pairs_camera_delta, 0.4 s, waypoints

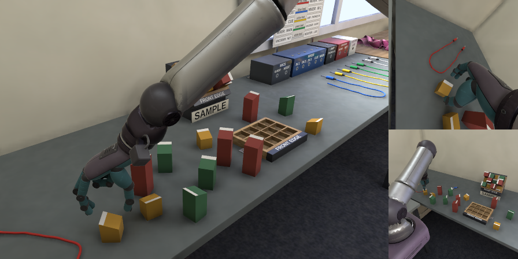R -168 149 624, 0 89 46, -100 1 -2, 58, tips 15 11 124, 23 84 125, 7 84 125, -10 40 66, -22 39 60. Base. Camera 502, 0 -89 -46

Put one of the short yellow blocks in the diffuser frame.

position x=+0 y=+41 z=+20 grip=+1 thumb thumb_x=+0 thumb_y=+0 thumb_z=+0 index index_x=+0 index_y=+0 index_z=+0 middle middle_x=+0 middle_y=+0 middle_z=+0 ring ring_x=+0 ring_y=+0 ring_z=+0 little little_x=+0 little_y=+0 little_z=+0 | base forward=+0 left=+0 turn_left=+0.0
